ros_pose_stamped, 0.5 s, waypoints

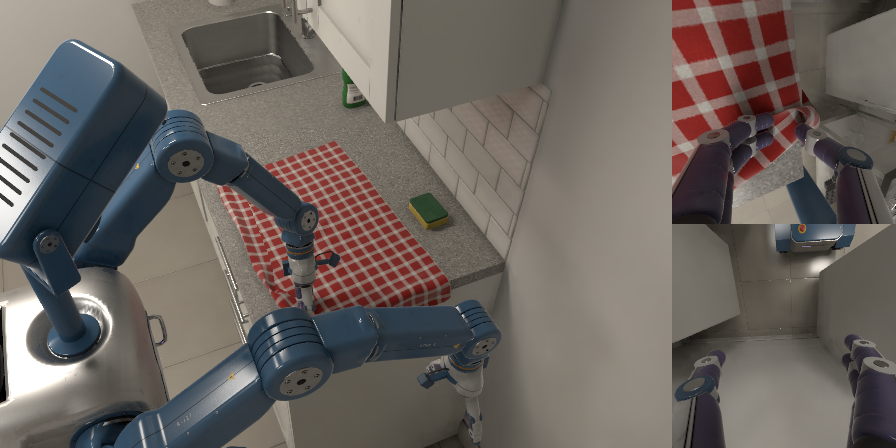R 659 -225 1015, 0 0 -100, 0 100 0, 126, tips 0 -75 146, 12 74 147, -12 74 147. L 497 131 936, -7 -33 -94, -18 -92 34, 23, tips 0 21 145, 12 -19 146, -12 -19 146. Camera 253 -686 2095, 25 65 -72, 93 -38 -2
right_pose: {position: {x: 0.6592, y: -0.2246, z: 1.0145}, orientation: {x: 0.000, y: -1.000, z: 0.000, w: 0.001}}
right_gripper: {position: 0.1261}
right_thumb: {thumb_x: 0.0000, thumb_y: -0.0749, thumb_z: 0.1456}
right_index: {index_x: 0.0115, index_y: 0.0736, index_z: 0.1467}
right_middle: {middle_x: -0.0115, middle_y: 0.0736, middle_z: 0.1467}
left_pose: {position: {x: 0.4971, y: 0.1306, z: 0.9364}, orientation: {x: 0.980, y: -0.096, z: -0.016, w: 0.172}}
left_gripper: {position: 0.0226}
left_thumb: {thumb_x: 0.0000, thumb_y: 0.0206, thumb_z: 0.1455}
left_index: {index_x: 0.0115, index_y: -0.0191, index_z: 0.1463}
left_middle: {middle_x: -0.0115, middle_y: -0.0191, middle_z: 0.1462}

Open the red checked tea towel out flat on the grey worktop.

right_pose: {position: {x: 0.6594, y: -0.2247, z: 1.0145}, orientation: {x: 0.000, y: -1.000, z: 0.000, w: 0.000}}
left_pose: {position: {x: 0.5001, y: 0.1424, z: 0.9563}, orientation: {x: 0.986, y: -0.082, z: -0.016, w: 0.147}}
left_gripper: {position: 0.0258}
left_thumb: {thumb_x: 0.0000, thumb_y: 0.0217, thumb_z: 0.1459}
left_index: {index_x: 0.0115, index_y: -0.0212, index_z: 0.1467}
left_middle: {middle_x: -0.0115, middle_y: -0.0214, middle_z: 0.1466}
